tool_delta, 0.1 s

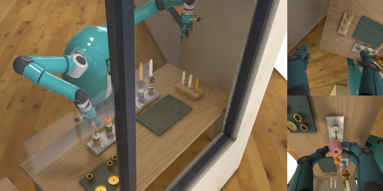R -250 1225 1150, 18 97 18, -73 0 68, 29, tips 0 -23 146, 12 24 147, -12 22 146. L 277 1037 1754, 0 100 0, -44 0 -90, 126, tips 0 75 145, 12 -74 147, -12 -74 147. Base. Camera 1432, 1 67 75, 100 -1 0

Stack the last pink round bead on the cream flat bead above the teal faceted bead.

R505504505499500500485t500509497i500491497m500495498 L501500501500500500500 B500500500
